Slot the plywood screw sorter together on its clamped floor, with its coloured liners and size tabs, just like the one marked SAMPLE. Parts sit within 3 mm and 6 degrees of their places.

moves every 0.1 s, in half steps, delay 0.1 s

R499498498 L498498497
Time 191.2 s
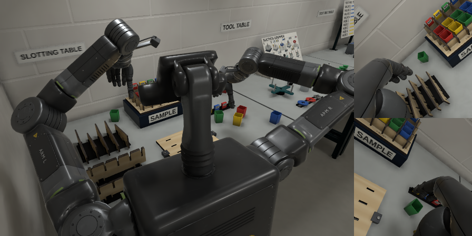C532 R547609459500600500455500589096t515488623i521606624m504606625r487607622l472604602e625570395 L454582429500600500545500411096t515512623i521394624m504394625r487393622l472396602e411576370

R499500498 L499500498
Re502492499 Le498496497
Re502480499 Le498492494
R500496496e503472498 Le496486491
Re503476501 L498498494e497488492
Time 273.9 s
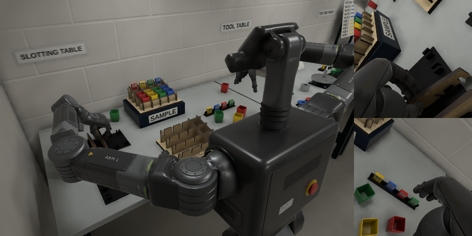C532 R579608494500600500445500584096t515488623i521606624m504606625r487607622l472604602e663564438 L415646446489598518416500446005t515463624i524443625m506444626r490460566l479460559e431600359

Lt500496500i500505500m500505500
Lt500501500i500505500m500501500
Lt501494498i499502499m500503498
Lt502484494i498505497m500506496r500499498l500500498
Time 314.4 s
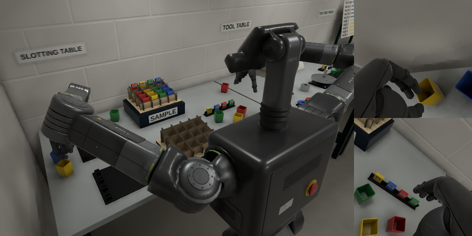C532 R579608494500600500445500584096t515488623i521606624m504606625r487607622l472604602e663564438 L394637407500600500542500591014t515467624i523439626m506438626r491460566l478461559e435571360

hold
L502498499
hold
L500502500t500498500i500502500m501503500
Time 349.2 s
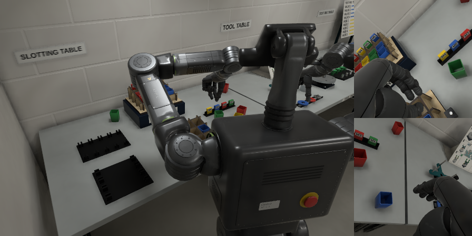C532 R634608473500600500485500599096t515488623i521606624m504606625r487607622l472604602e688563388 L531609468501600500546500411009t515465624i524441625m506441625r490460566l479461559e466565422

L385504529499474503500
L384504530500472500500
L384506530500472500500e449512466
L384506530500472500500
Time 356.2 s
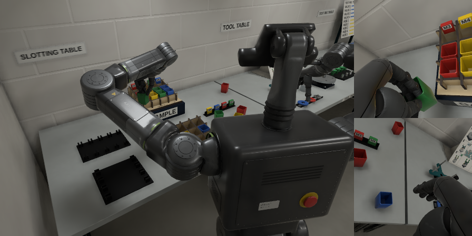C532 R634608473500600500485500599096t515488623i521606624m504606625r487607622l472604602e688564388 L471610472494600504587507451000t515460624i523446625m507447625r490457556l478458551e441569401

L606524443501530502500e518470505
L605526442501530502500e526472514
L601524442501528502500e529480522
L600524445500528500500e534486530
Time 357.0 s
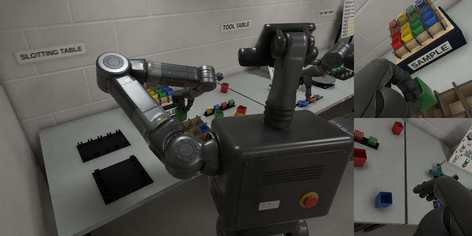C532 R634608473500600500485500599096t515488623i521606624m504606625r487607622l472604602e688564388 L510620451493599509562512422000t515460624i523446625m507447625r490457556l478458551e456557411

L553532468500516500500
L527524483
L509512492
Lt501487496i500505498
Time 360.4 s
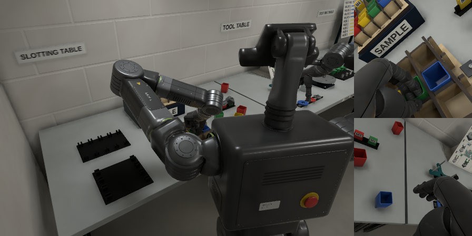C532 R634608473500600500485500599096t515488623i521606624m504606625r487607622l472604602e688564388 L520641446500600500551500414000t515460624i525445625m507446626r490457556l478458551e458568418

Lt500502500i500498500m501498500
Lt500502500i500497500m500498500
Lt500504500i500497500m500497500
Li500499500
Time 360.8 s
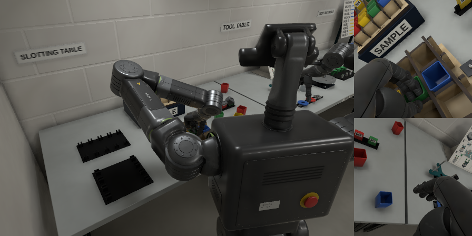C532 R634608473500600500485500599096t515488623i521606624m504606625r487607622l472604602e688564388 L520641446500600500551500414004t515462624i525443625m507444625r490457556l478458551e458568418

Lt500504500
hold
L498496497t500504501
L498476497
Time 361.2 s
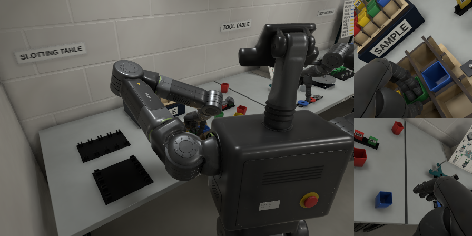C532 R634608473500600500485500599096t515488623i521606624m504606625r487607622l472604602e688564388 L520641446500600500551500414007t515464624i525442625m507442625r490457556l478458551e458568418

L492452498
L467436497500502500500t500499500i500499500m500499500r500502504l501502502
L436438494500504500500t500499500i499499500m499499500l500501503
L408444490500506500500r500502507l500502505e412494404
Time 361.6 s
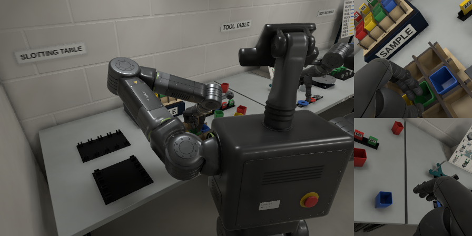C532 R634608473500600500485500599096t515488623i521606624m504606625r487607622l472604602e688564388 L516632446500600499550500414009t515466625i525442625m507441625r490458558l478459552e450564410

L394450490500506500500r500500504e407506389
L388456489500506500500r500500504
L388460489500506500500l501500502
L386462490500508500500r500500502
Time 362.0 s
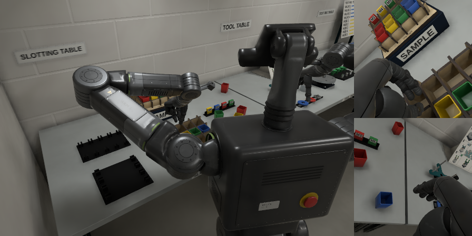C532 R634608473500600500485500599096t515488623i521606624m504606625r487607622l472604602e688564388 L495623444500600500547500412010t515466625i524441625m506441626r490459563l478461557e432569387

L385462491500508500500r500500502l500500502
L385462491500506500500r500501501l500500502
L386462490501506502500r500501501
L386462490501506502500
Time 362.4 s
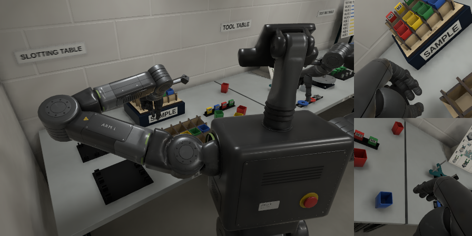C532 R634608473500600500485500599096t515488623i521606624m504606625r487607622l472604602e688564388 L472615442501600500542499409010t515466625i524441625m506441626r490459565l478461559e423581365

L387462492499508503500
L389468491498508501500
L395474492500506500500
L416488492500504500500
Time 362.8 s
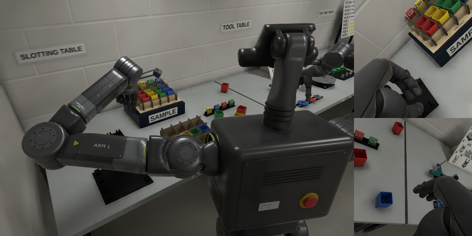C532 R634608473500600500485500599096t515488623i521606624m504606625r487607622l472604602e688564388 L449608440500600499538499407010t515466625i524441625m506441626r490460566l479461560e422589352

L443502496501504502500
L473506499
hold
L501498502
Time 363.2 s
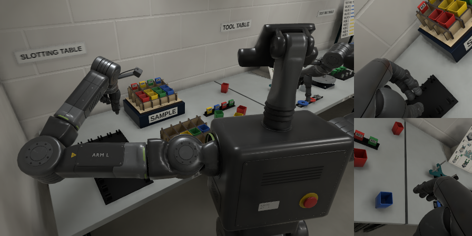C532 R633608473500600500485500599096t515488623i521606624m504606625r487607622l472604602e688564388 L439608439500600500535500407010t515466625i524441625m506441626r490460566l479461560e422592349

hold
hold
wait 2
L503500501
hold
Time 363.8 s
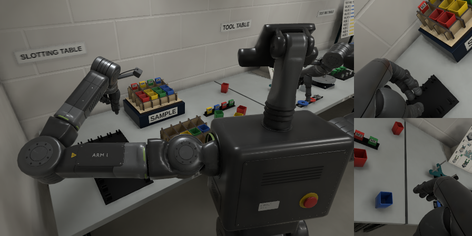C532 R633608473500600500485500599096t515488623i521606624m504606625r487607622l472604602e688564388 L439608439500600500536500407010t515466625i524441625m506441626r490460566l479461560e422592349

hold
L501498502
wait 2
B499498503
B497493511
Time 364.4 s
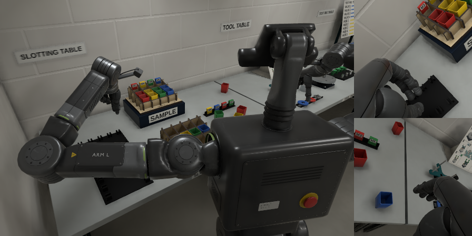C532 R633608473500600500484500599096t515488623i521606624m504606625r487607622l472604602e688564388 L439608439500600500536500407010t515466625i524441625m506441626r490460566l479461560e422592349

B495485524
B492476537
B489468549
B487461558
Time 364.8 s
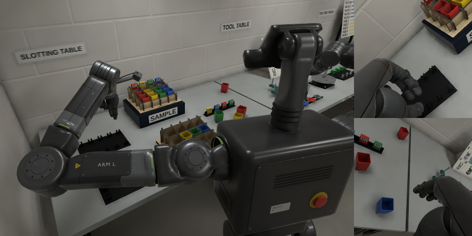C532 R630608479500600500475500597096t515488623i521606624m504606625r487607622l472604602e694564399 L440609425500600500545500411010t515466625i524441625m506441626r490460566l479461560e433591334

B486456566
B485452572
B485448578
B484447580
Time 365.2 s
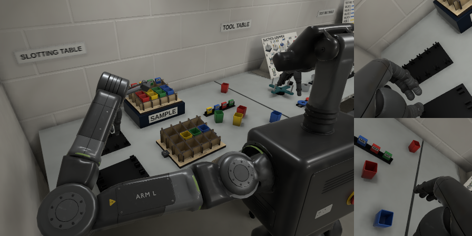C532 R623608489500600500453500588096t515488623i521606624m504606625r487607622l472604602e702564423 L451608393500600500565500424010t515466625i524441625m506441626r490460566l479461560e460592306

B484447580
B485450576
B486453572
B487457566
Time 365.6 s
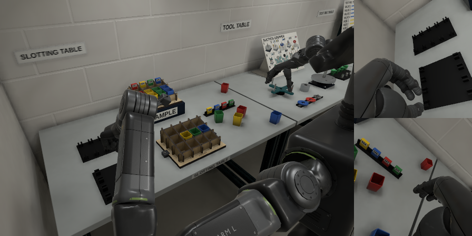C532 R615608497500600500436500577096t515488623i521606624m504606625r487607622l472604602e705564452 L465608369500600500578500438010t515466625i524441625m506441626r490460566l479461560e496592282

B488463557
B490469547
B492477536
B495485523
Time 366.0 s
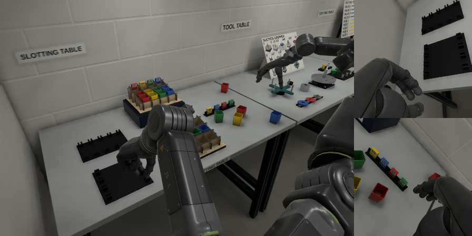C532 R609608502500600500426500567096t515488623i521606624m504606625r487607622l472604602e703564469 L479608353500600500586500450010t515466625i524441625m506441626r490460566l479461560e521592272

B497494510
hold
hold
hold
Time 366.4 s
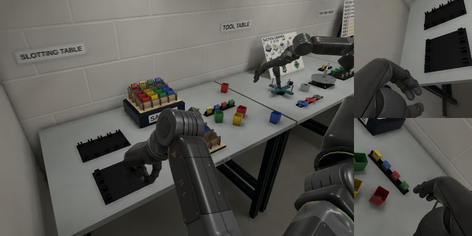C532 R607608501500600500425500566096t515488623i521606624m504606625r487607622l472604602e703564471 L479608351500600500587500451010t515466625i524441625m506441626r490460566l479461560e524592271

hold
hold
hold
Ri501500500r500494501l500499500
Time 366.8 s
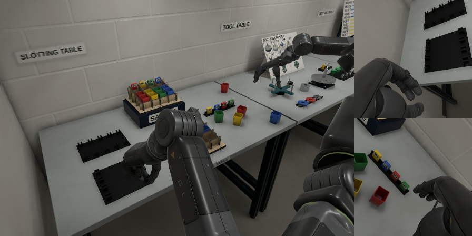C532 R607608502500600500425500566096t515488623i521606624m504606625r487607622l472604602e703564471 L480608351500600500587500451010t515466625i524441625m506441626r490460566l479461560e524592271

Ri502500500m501500500r500467498l502482507
Rm502500500r502439474l505451500
Ri502500500m502500500r502446453l507438474
Rr504471452l505458454
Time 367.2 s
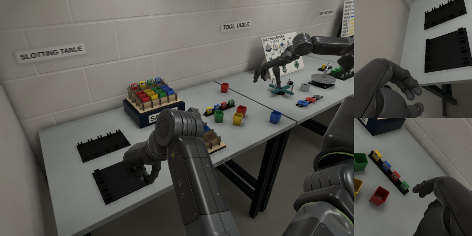C532 R607608502500600500425500566096t515488623i523605624m506606625r489546596l475553601e703564471 L480608351500600500587500451010t515466625i524441625m506441626r490460566l479461560e524592271

Rr502493474
Rr500499492l501500481
Rr500500495l501501493
R502494499500498500500t500505501i500492501m500495500
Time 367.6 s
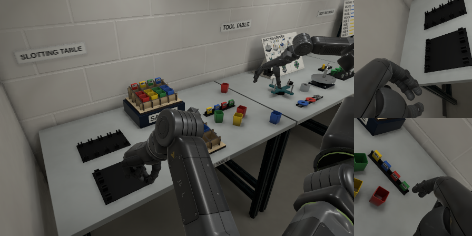C532 R607608502500600500425500566096t515488623i524605624m506606625r490540569l479539561e703564471 L480608351500600500587500451010t515466625i524441625m506441626r490460566l479461560e524592271

R503484498500492500500t500510501i500486501m500489500
R508482497500482500500t500511501i500486500m500488500
R512494497500472500500t500513500i500489500m500488500l500499500
R514512496500466500500t500512500i500488500m500488500
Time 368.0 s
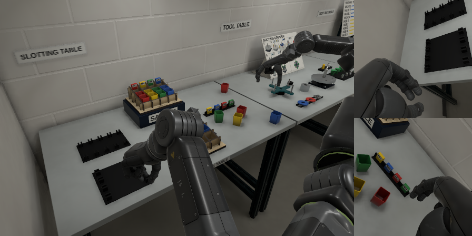C532 R609606501500600500416500554071t515503624i524587625m506591625r490540567l479539560e705568472 L480608351500600500587500451010t515466625i524441625m506441626r490460566l479461560e524592271

R517522496500464500500t500512500i500487500m500488500
R517526496500462500500t500513500i500488500m500488500
R517528494500462500500t500511500i500488500m500488500
R517528494499462498500t500510500i500488500m500488500
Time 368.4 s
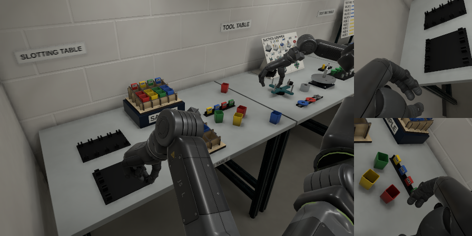C532 R612611500500600500406499534044t515516624i524573625m506577625r490540567l479539560e708584475 L480608351500600500587500451010t515466625i524441625m506441626r490460566l479461560e524592271

R515528493499462498500t500509500i500488500m500488500
R516528495500462500500t500510500i500494500m500488500
R517528494500462500500t500510500i500494500m500492500
R517530494500462500500t500510500m500494500
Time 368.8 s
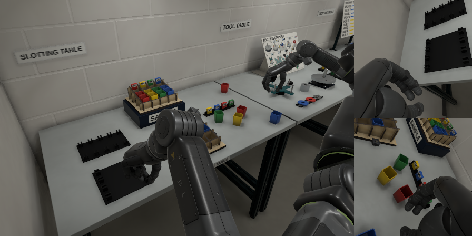C532 R615617499499600500400499507020t515528625i524562626m506563626r490540567l479539560e704605478 L480608351500600500587500451010t515466625i524441625m506441626r490460566l479461560e524592271

R517528494499462498500t500502499i499497499m500498499r500501499
R516528492499462498500t501510497i499493498m500493498r500501498l500501498
R517526494500462500500t500501500i500499500m500499500r500500499l500501500
R516528495500462500500t500507498i500497499m500497499r500500499l500500499
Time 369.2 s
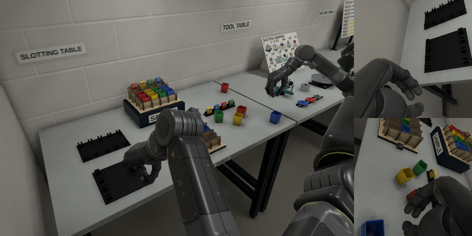C532 R619623497499600500403499477007t516535623i523557625m506558625r490540565l479540559e702613478 L480608351500600500587500451010t515466625i524441625m506441626r490460566l479461560e524592271

R516528495500462500500t501512496i499495498m500495497r500500497l500500498e499510498
R517530494501462497500t500497501i500502501m500501501r500500501l500500501e497508499
R517530494501462497500t500499501i500501501m500500501r500500501l500500501e496510500
R517530494500462500500t499493503i501505501m500504502r500500502e493512500
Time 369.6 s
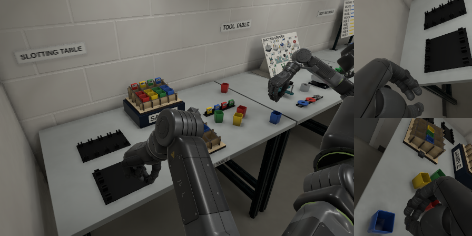C532 R622629496500600500410500456004t516538623i523556625m506557625r490540565l478539559e701616477 L480608351500600500587500451010t515466625i524441625m506441626r490460566l479461560e524592271

R515532493500462500500l500500501
R513534494500468500500
R509536496500476500500
R506530498499488498500
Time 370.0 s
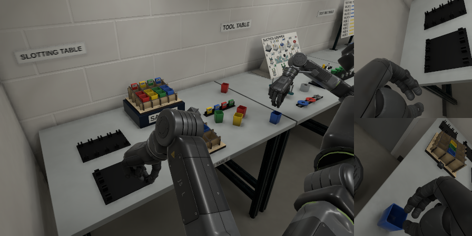C532 R625636495500600500423500436009t515535624i524559625m506559625r490540566l478539560e700619477 L480608351500600500587500451010t515466625i524441625m506441626r490460566l479461560e524591271

hold
R502504499500498500500
hold
hold
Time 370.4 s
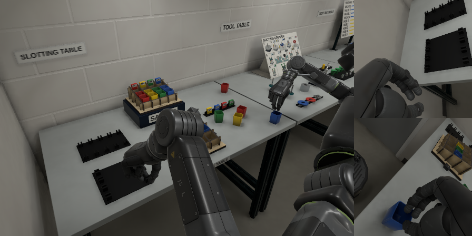C532 R625638495500600500424500434009t515535624i524559625m506559625r490540566l478539560e700620477 L480608351500600500587500451010t515466625i524441625m506441626r490460566l479461560e524591271

hold
hold
R498498501
R497498502
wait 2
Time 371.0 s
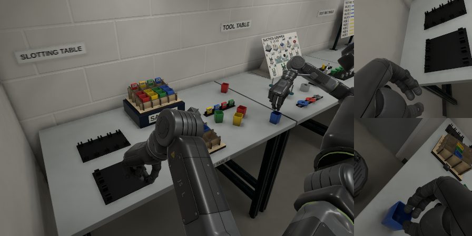C532 R625638495500600500424500435009t515535624i524559625m506559625r490540566l478539560e700620477 L480608351500600500587500451010t515466625i524441625m506441626r490460566l479461560e524591271

hold
R509512503500502500500
R517526504
R514536503500502500500
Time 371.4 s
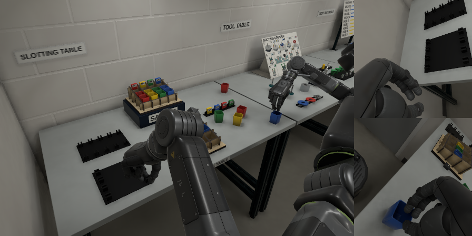C532 R626640495500600500424500435009t515535624i524559625m506559625r490540566l478539560e701621475 L480608351500600500587500451010t515466625i524441625m506441626r490460566l479461560e524591271

R506534501
R500522500
hold
hold
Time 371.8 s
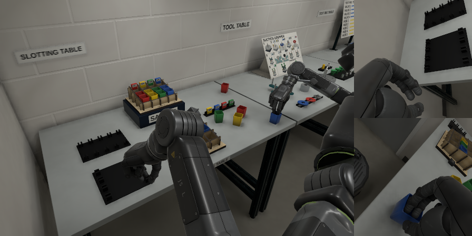C532 R627645496500600500424500436009t515535624i524559625m506559625r490540566l478539560e702624474 L480608351500600500587500451010t515466625i524441625m506441626r490460566l479461560e524591271

hold
Rt500505500i500497500m500496500
hold
Rt500505500i500496500m500495500
Rt500505500i500496500m500495500
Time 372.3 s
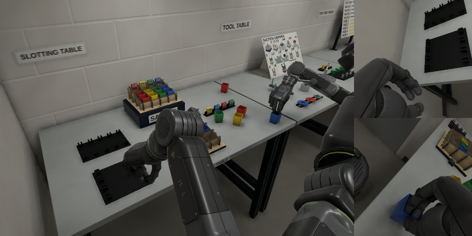C532 R627645496500600500424500436002t515539625i524556625m506555625r490540566l478539560e702624474 L480608351500600500587500451010t515466625i524441625m506441626r490460566l479461560e524591271

Rt500500499i500496500m500498500
Rt500503499i499500500m500499499
Rt501510497i499498499m500497498r500500499l501500499
Rt501515495i499497498m500495497r500500497l501500497
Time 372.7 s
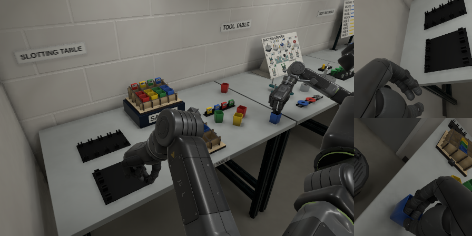C532 R627645496500600500424500436000t515540624i524555625m506554625r490540566l478539560e702624474 L480608351500600500587500451010t515466625i524441625m506441626r490460566l479461560e524591271

Rt501516495i499494498m499493497
R500498500t501514495r500500497l501500497
R500484500r500500497l501500498
R500462500i498493497l500500498
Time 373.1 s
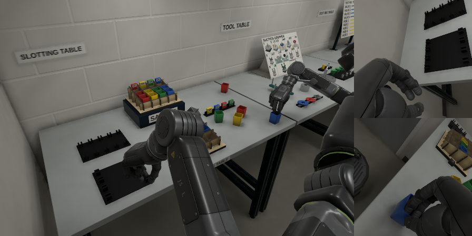C532 R627644496500600500424500436000t515541624i524555625m506554625r490540562l479539556e702624474 L480608351500600500587500451010t515466625i524441625m506441626r490460566l479461560e524591271

R497442499500502500500r500500497l500500498
R491432497499506498500
R477436486500512500500r500501497l500501498
R459452477500522500500
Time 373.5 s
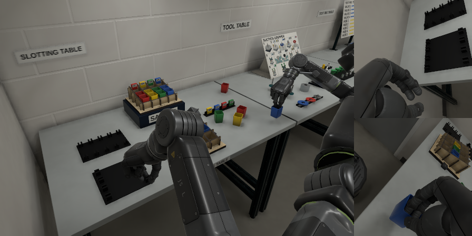C532 R625632494500600500421500439000t515541624i523555625m506554626r490540559l479540554e701616477 L480608351500600500587500451010t515466625i524441625m506441626r490460566l479461560e524591271

R443472468498530501500
R433482462498536504500i499494498m500493496r499501498l500501498
R426488460499540506500
R425492458500540504500
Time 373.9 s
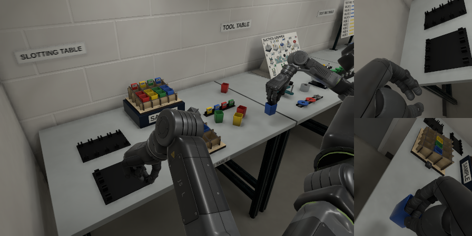C532 R612628487499600499409499459000t515541624i523555625m506554625r490541556l478541551e699614479 L480608351500600500587500451010t515466625i524441625m506441626r490460566l479461560e524591271

R425492458499540503500r500502499
R424492456498540504500
R425494458499540506500
R427494457500540504500
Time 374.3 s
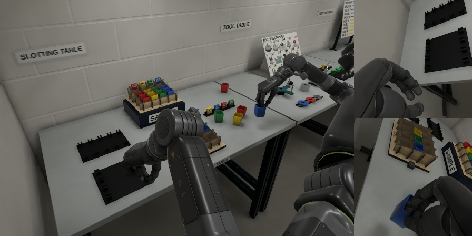C532 R597627479497600499401497486000t515541624i523555625m506554625r490543556l478541551e689617484 L480608351500600500587500451010t515466625i524441625m506441626r490460566l479461560e524591271

R427494457500540504500
R427492457500540504500
R428492459500540504500
R428492459500540504500
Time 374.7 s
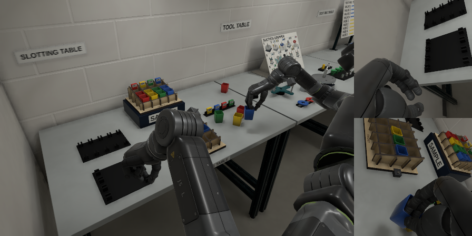C532 R582626470495600501401495514000t515541624i523555625m506554625r490543556l478541551e670622488 L480608351500600500587500451010t515466625i524441625m506441626r490460566l479461560e524591271

R428494459499540503500
R428492459501540502500
R430492457502540503500e383478499
R428492456502540503500e390456500
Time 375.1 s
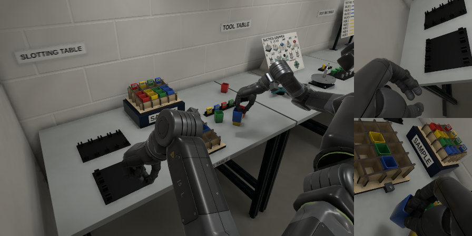C532 R567624461494600503409493540000t515541624i523555625m506554625r490543556l478541551e646622489 L479608351500600500587500451010t515466625i524441625m506441626r490460566l479461560e524591271

R428492456502540503500e394442495
R428490456502540503500e393438486
R430492457502540503500e399436477
R430494457502540503500e400432467 L503498501
